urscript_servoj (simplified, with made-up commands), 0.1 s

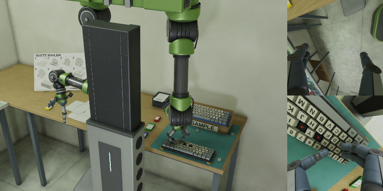R joints -30 -20 91 -37 -66 -90, 300 -146 833, -7 7 -99, -69 71 10, 27, tips 0 -23 130, 12 21 131, -12 21 131. L joints 91 -14 112 -13 -115 -18, 46 524 976, -4 36 -93, -27 -90 -33, 126, tips 0 75 145, 12 -74 147, -12 -74 147. Torso joints 833. Base. Camera -1126 -686 1933, 78 42 -47, 47 -88 0
right: servoj([-0.5270, -0.3559, 1.5890, -0.6392, -1.1529, -1.5705])
right: rq_move(200)
right: set_thumb([0.000, -0.023, 0.130])
right: set_index([0.012, 0.021, 0.131])
right: set_middle([-0.012, 0.021, 0.131])
left: servoj([1.5954, -0.2524, 1.9495, -0.2336, -2.0001, -0.3144])
left: rq_move(0)
left: set_thumb([0.000, 0.075, 0.145])
left: set_index([0.012, -0.074, 0.147])
left: set_middle([-0.012, -0.074, 0.147])
set_torso([0.833])
set_base([0.000, 0.000, 0.0000])

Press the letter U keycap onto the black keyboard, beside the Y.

right: servoj([-0.3989, -0.2484, 1.5313, -0.6547, -1.1931, -1.5987])
right: rq_move(180)
right: set_thumb([0.000, -0.028, 0.130])
right: set_index([0.012, 0.025, 0.131])
right: set_middle([-0.012, 0.025, 0.130])
left: servoj([1.5946, -0.2522, 1.9495, -0.2337, -2.0005, -0.3136])
